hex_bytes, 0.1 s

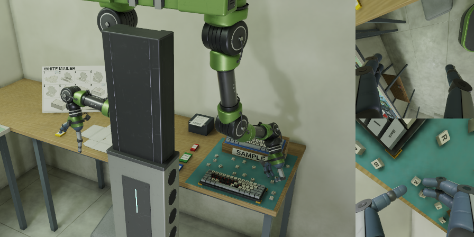R 450 1111 1492, 0 100 0, -41 0 91, 28, tips 0 -23 129, 12 22 130, -12 22 130. L -516 957 1604, -33 93 14, 67 33 -67, 126, tips 0 75 145, 12 -74 147, -12 -74 147. Base. Camera 1933, 0 47 89, 100 0 0

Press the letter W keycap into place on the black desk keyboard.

7FE80282F800800800D19800800800800800800800800800800800800800800800000800800800800800800800800800800800800
